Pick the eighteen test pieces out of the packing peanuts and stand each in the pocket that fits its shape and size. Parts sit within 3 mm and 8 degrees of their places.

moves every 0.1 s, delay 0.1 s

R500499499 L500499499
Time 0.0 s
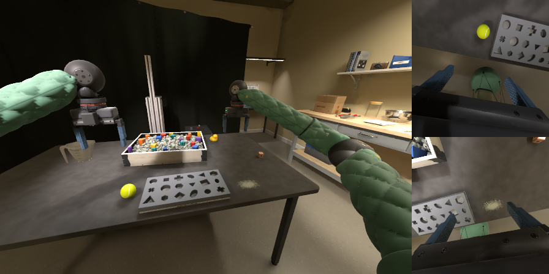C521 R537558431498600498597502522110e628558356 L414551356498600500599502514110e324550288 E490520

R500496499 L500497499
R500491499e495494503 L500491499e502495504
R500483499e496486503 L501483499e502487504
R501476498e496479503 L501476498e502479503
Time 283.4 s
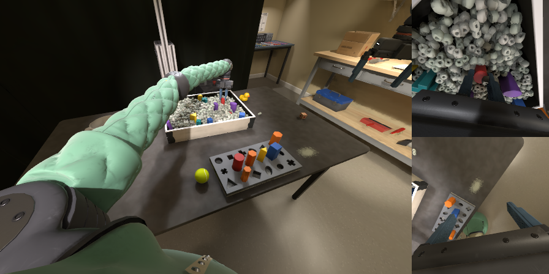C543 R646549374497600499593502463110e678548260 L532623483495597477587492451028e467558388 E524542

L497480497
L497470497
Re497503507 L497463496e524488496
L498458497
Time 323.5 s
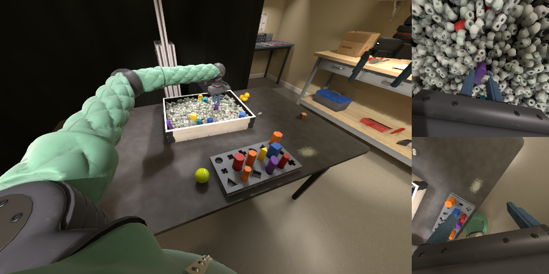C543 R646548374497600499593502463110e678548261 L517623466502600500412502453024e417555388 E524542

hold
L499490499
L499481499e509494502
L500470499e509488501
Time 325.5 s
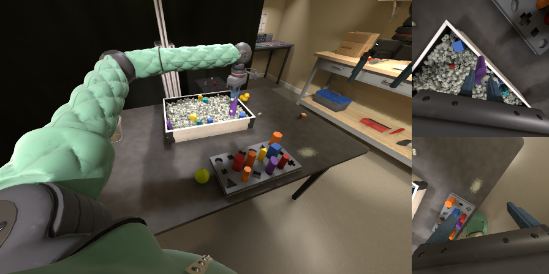C543 R646549375497600499593502463110e678549261 L539592418501600501432502427024e416540387 E524542

L525510449499488499500
L524510450499489500500
L524511450499490500500e527505505
L525512449500491500500e529505505
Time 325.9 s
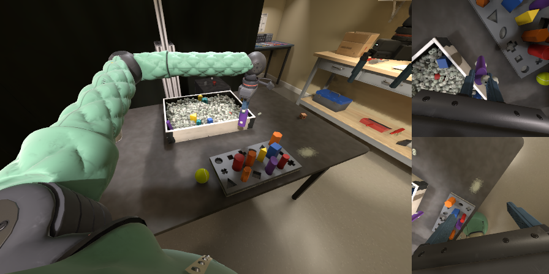C543 R646549375497600499593502463110e678549261 L549597398501600502445502417024e422541388 E524542

L524514450500493500500e530508505
L521517454500496500500e529510504
L517520461e526511503
L511523472499499500500
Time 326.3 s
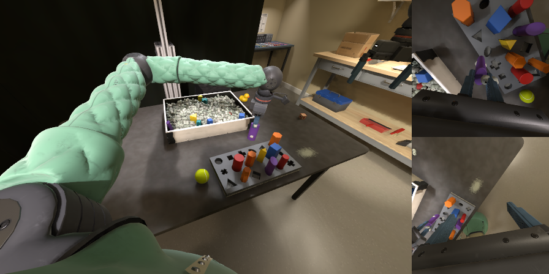C543 R646549375497600499593503463110e678548261 L559604378501600502452502412024e433542390 E524542

L506522484
L501521493
L499517497500500499500
L498509498
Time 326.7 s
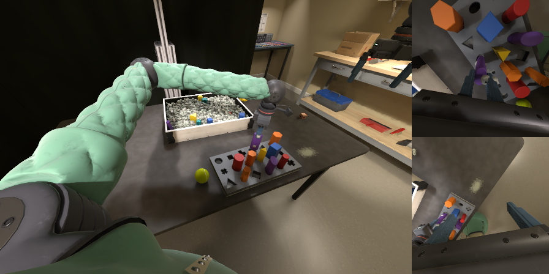C543 R646549375497600499593502463110e678549261 L561614372501600501453502412024e438547390 E524542

hold
hold
L499498500
hold
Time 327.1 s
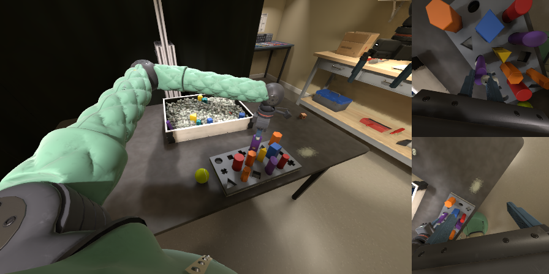C543 R646549375497600499593502463110e678549261 L561616372501600501453502412024e438548391 E524542

hold
L498498500
L498498501
hold
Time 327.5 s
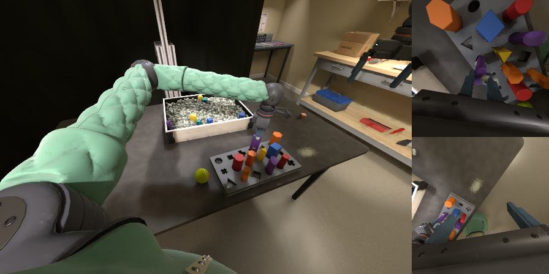C543 R646549375497600499593502463110e678549261 L561615372501600501453502412024e437548391 E524542

hold
hold
hold
hold
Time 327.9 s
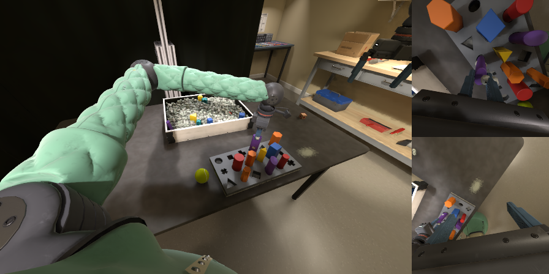C543 R646549375497600499593502463110e678549261 L561615372501600501453502412024e437548391 E524542

hold
hold
hold
hold
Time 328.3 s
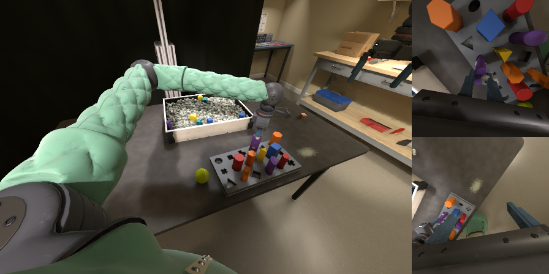C543 R646549375497600499593502463110e678549261 L561615372501600501453502412024e437548391 E524542

hold
hold
hold
hold
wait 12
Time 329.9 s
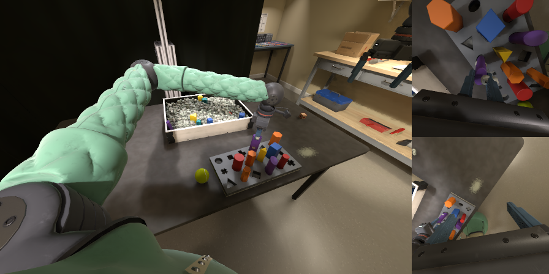C543 R646549375497600499593502463110e678549261 L561615372501600501453502412024e437548391 E524542

L498500499501500500500
L498501500
L499502500
L499503500
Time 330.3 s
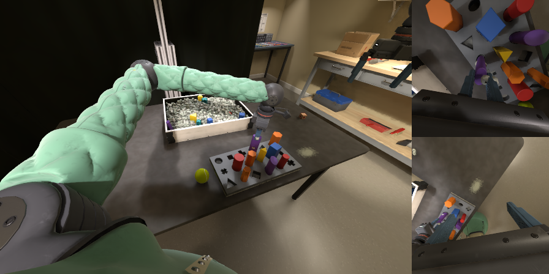C543 R646549375497600499593502463110e678549261 L561616372501600502453502412024e437548391 E524542

L499504500
L498504500
L498503499
L499503499
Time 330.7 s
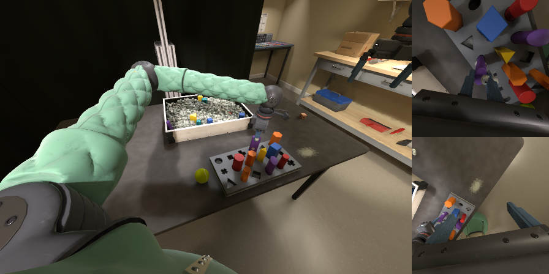C543 R646549375497600499593502463110e678549261 L561618372501600502453502412024e437550391 E524542

L499504499
L499504500
L499504500e506502500
L499503500e506501500
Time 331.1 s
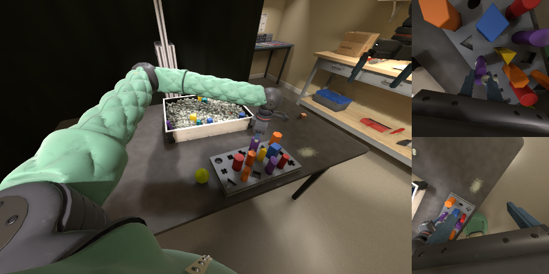C543 R646549375497600499593502463110e678549261 L561620372501600502453502412024e437551391 E524542

L499503499e505505501
L499503499
L498503499
L498503500500500500514
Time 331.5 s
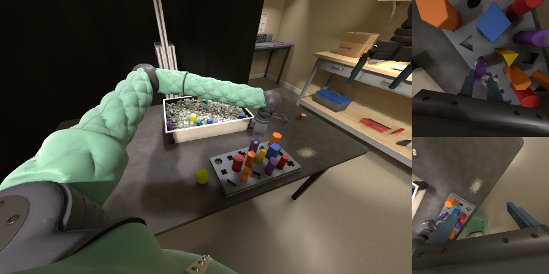C543 R646550375497600499593503463110e678549261 L561624372501600502453502412024e438552391 E524542

L499499500500500500508
hold
hold
hold
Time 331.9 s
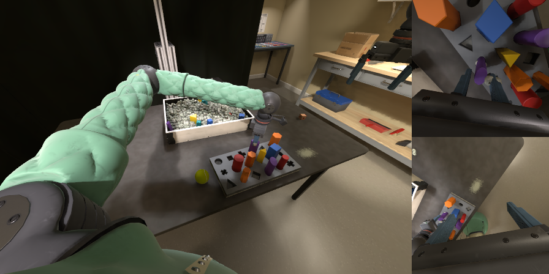C543 R646551375497600499593502463110e678549261 L561625372501600502453502412037e438553391 E524542

hold
hold
L499499500
hold
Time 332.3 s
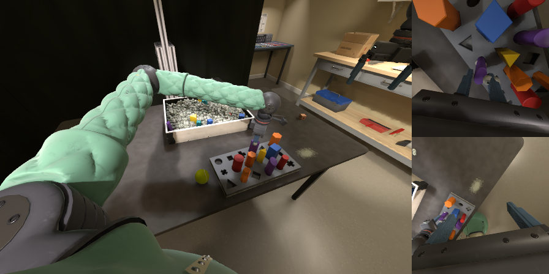C543 R646551375497600499593502463110e678549261 L561625372501600502453502412032e438553391 E524542

hold
hold
hold
hold
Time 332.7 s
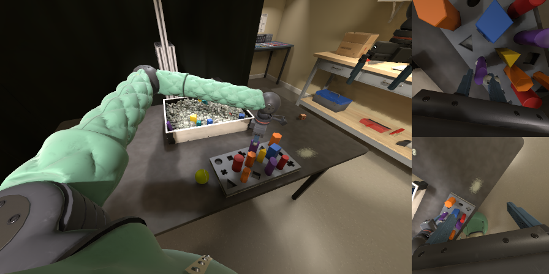C543 R646551375497600499593502463110e678549261 L561625373501600502453502412032e438553391 E524542

hold
hold
hold
hold
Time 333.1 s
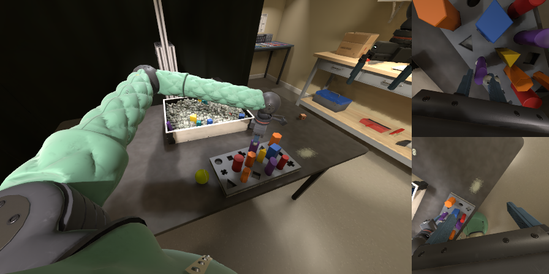C543 R646551375497600499593502463110e678549261 L561625373501600502453502412032e438553391 E524542

hold
hold
hold
hold
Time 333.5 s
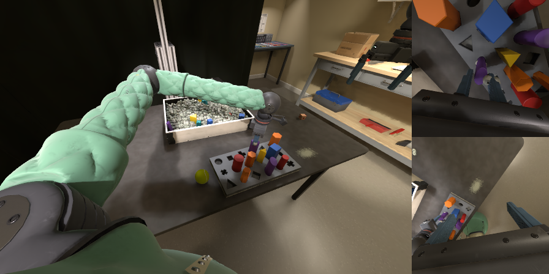C543 R646551375497600499593502463110e678549261 L561625373501600502453502412032e438553391 E524542

hold
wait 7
L499491499
L497482500500500500523
L490471505500501500500
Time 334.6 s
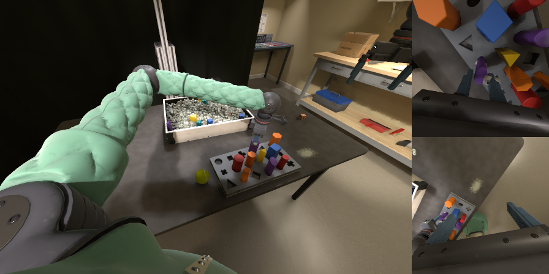C543 R646551375497600499593502463110e678549261 L561624372501600502453502412032e438553391 E524542

L481466511500502500500
L470472520500505500500e470490497
L460485527500509500500e464494495
L455496530500514500500
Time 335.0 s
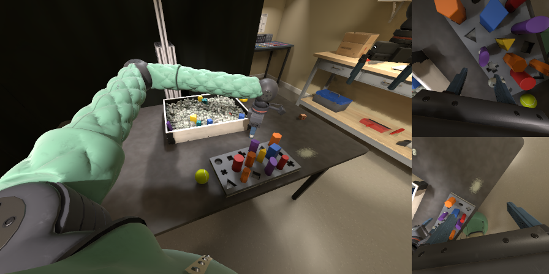C543 R646551375497600499593503463110e678549261 L554612377501600502449503414055e429547390 E524542

L454499531500518500500
L455501531500521501500
L454501533500522501500e461504490
L453501532500522500500e463505489
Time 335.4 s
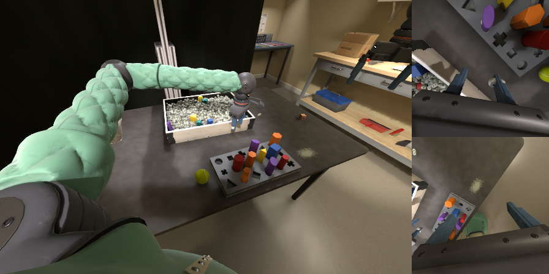C543 R646550375497600499593502463110e678549261 L536612391501600502430502429055e411548386 E524542

L452501532500522500500e464506488
L454502530500522500500e468505488
L453503531500522500500e469505487
L455500532500522500500
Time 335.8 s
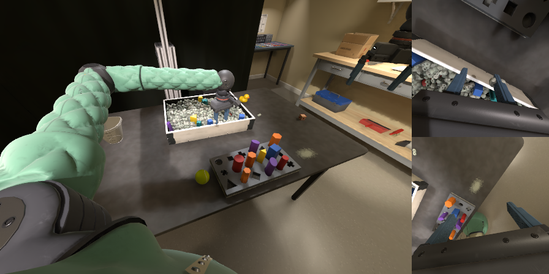C543 R647551375497600499593502463110e679550261 L517613404502600501411502454055e394549381 E524542

L455501531500521501500
L455501530501520501500
L454501530501517500500e478502488
L455501529500512500500
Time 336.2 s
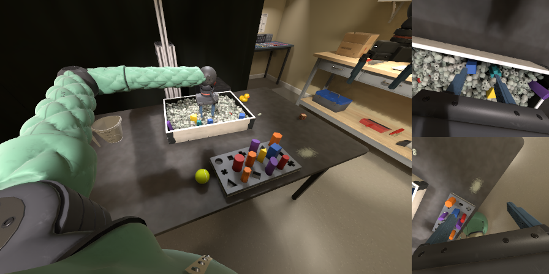C543 R647550375497600499593502463110e679549261 L499613418501600500401501483055e380550374 E524542

L457501527500507500500
L469501520500504500500
L480500513
L491499506
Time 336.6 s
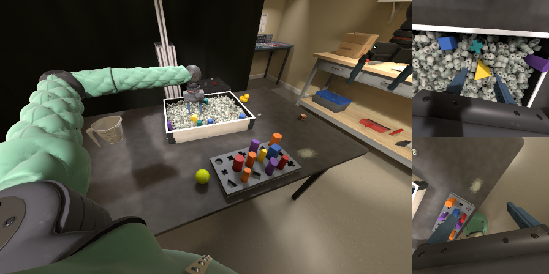C543 R647550375497600499593502463110e679549261 L482615430502600499400502496055e371551368 E524542

hold
hold
hold
hold
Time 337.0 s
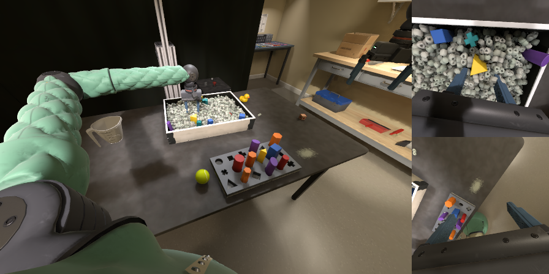C543 R647551375497600499593502463110e679549261 L480615431502600500400502496055e370552368 E524542

hold
L502498498
L502498497
hold
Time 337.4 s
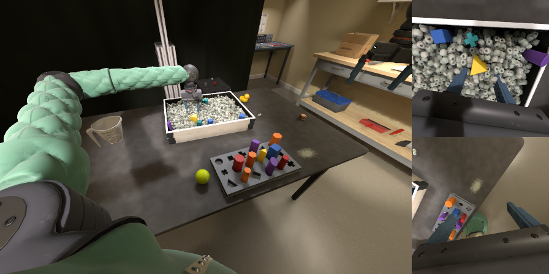C543 R647550375497600499593502463110e679549261 L480615431502600500400502496055e370552368 E524542

hold
L501498499
hold
hold
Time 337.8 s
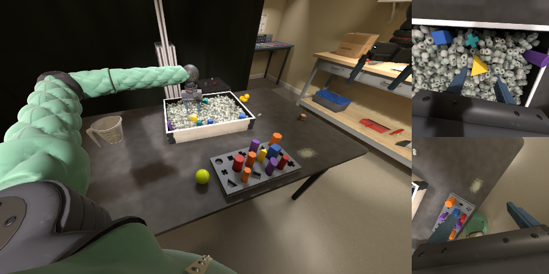C543 R647550375497600499593502463110e679549261 L480615431502600500400502496055e370552368 E524542

hold
hold
hold
hold
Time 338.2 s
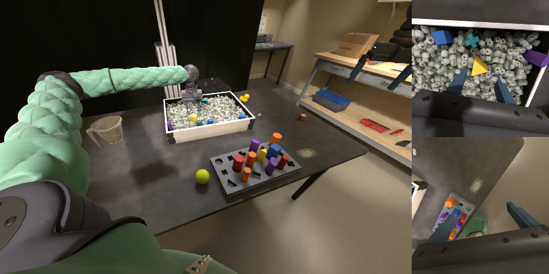C543 R647551375497600499593502463110e679549261 L480615431502600500400502496055e370552368 E524542

hold
hold
hold
hold
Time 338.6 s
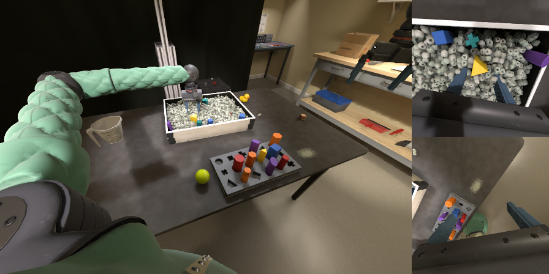C543 R647550375497600499593502463110e679549261 L480615431502600500400502496055e370552368 E524542

hold
L500502499
L499508500
L499516500500499500500
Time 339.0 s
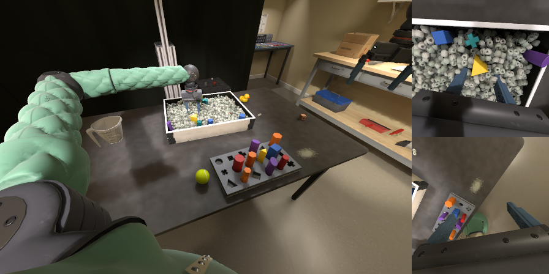C543 R647550375497600499593502463110e679549261 L480616431502600500400502496055e370552368 E524542

L499520500e508505505
L500518500e507505505
L500511499
L500505498
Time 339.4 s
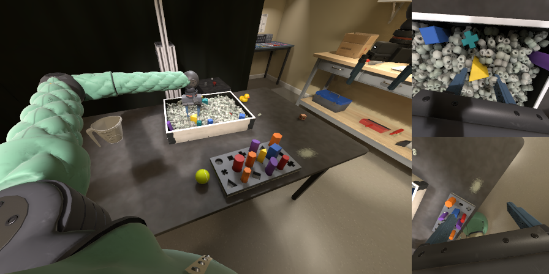C543 R647550375497600499593502463110e679549261 L480623432502600499400502495055e370553368 E524542

hold
L501498499
L501498499501500500474
hold
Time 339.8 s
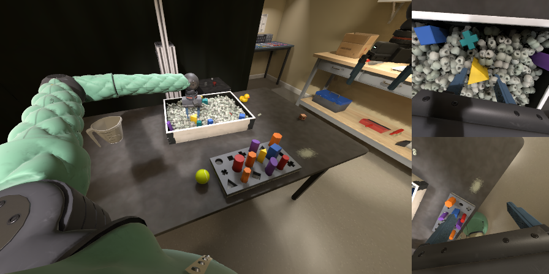C543 R647550375497600499593502463110e679549261 L480625432502600500400502495055e370554368 E524542

hold
hold
hold
hold
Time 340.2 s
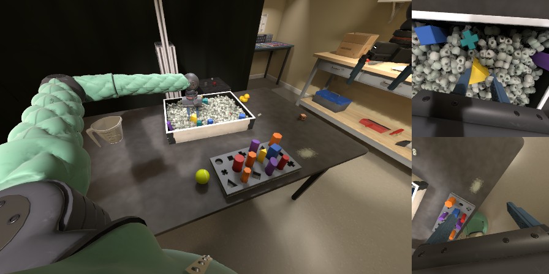C543 R647551375497600499593502463110e679549261 L480625432502600500400502495040e370554368 E524542

hold
hold
hold
hold
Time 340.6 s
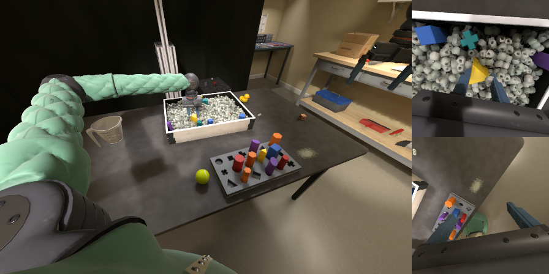C543 R647551375497600499593502463110e679549261 L480625432502600500400502495040e370554368 E524542

hold
hold
hold
hold
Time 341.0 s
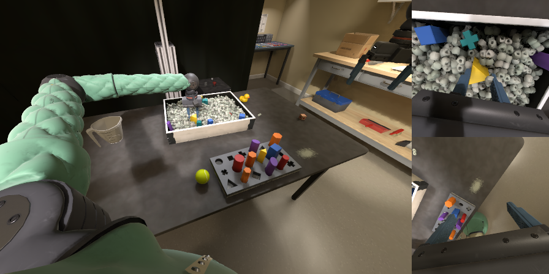C543 R647551375497600499593502463110e679549261 L480625432502600500400502495040e370554368 E524542

hold
hold
hold
hold
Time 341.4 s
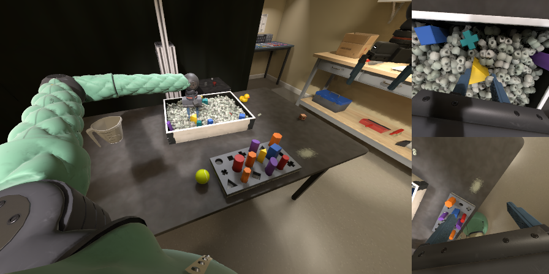C543 R647551375497600499593502463110e679549261 L480625432502600500400502495040e370554368 E524542

hold
hold
hold
hold
